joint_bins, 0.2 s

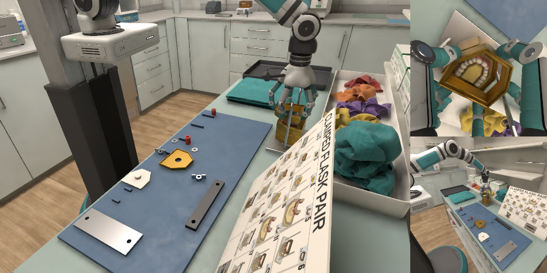R joints -1 62 64 0 55 -64, 741 10 126, -1 0 -100, 43 90 0, 85, tips 0 -50 146, 48 -16 146, 30 40 146, -31 40 146, -49 -14 146. Torso joints 730. Base. Camera 739 -759 496, -31 78 -54, 94 35 -4

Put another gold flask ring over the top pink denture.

128 135 116 128 134 130 113 128 128 128 128 128 128 128 128 128 128 128 128 128 128 128 128 128 128 128
